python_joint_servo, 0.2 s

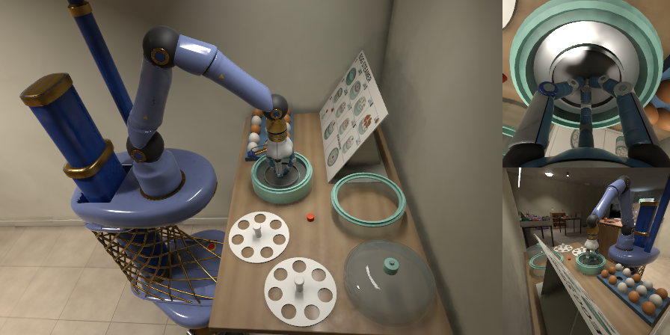R joints 1 23 10 114 -6 44 -78, 468 54 52, 0 0 -100, 0 100 0, 10, tips 0 -12 146, 11 6 146, -12 6 146. Torso joints 455. Base. Camera 582 -702 780, -20 71 -67, 98 15 -13
arm.servo_j([0.024, 0.396, 0.183, 1.991, -0.100, 0.765, -1.354])
arm.gripper.move(0.010)
arm.move_thumb(0.000, -0.012, 0.146)
arm.move_index(0.011, 0.006, 0.146)
arm.move_middle(-0.012, 0.006, 0.146)
torso.move(0.455)
base.move(0.000, 0.000, 0.000)

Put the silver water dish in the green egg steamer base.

arm.gripper.move(0.011)
arm.move_thumb(0.000, -0.014, 0.146)
arm.move_index(0.013, 0.007, 0.146)
arm.move_middle(-0.013, 0.007, 0.147)
